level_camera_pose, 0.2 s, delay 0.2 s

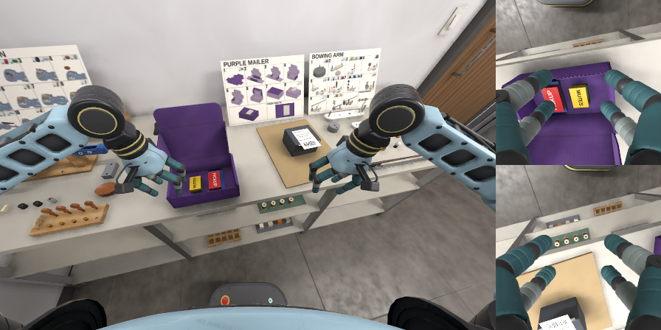R 209 370 244, -14 99 0, -99 -14 -1, 50, tips 18 -33 131, 19 33 131, -19 33 131, -19 -33 131. L -211 370 238, 14 99 0, -99 14 -1, 50, tips 19 33 131, 19 -33 131, -19 -33 131, -19 33 131. Base. Head 0 50. Camera 546, 0 77 64, 100 0 0
R552593311486599500401486499050t500500500i500500500m500500500r500500500 L447592310514599500401514499050t500500500i500500500m500500500r500500500 B500500500 E500500

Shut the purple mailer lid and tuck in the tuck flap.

R545594315478598498402478497046t500503499i500495500m500496500r500504499 L444593311521598500404521483057t500504500i500495500m500495500r500505500 E501500
